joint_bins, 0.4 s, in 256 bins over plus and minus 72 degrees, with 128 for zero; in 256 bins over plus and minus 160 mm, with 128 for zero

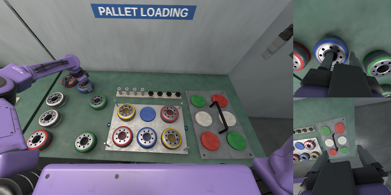R joints 152 0 -44 77 50 -100 -13, 475 -490 384, 0 0 -100, 0 -100 0, 94. L joints 104 42 41 64 -40 -72 -11, 597 402 36, 0 0 -100, -64 -77 0, 52. Torso joints 804. Base. Head 0 57. Camera 120 0 647, 54 0 -84, 0 -100 0

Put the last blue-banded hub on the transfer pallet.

128 128 128 128 128 128 128 255 127 127 128 127 128 129 127 140 128 128 128 128 128 128
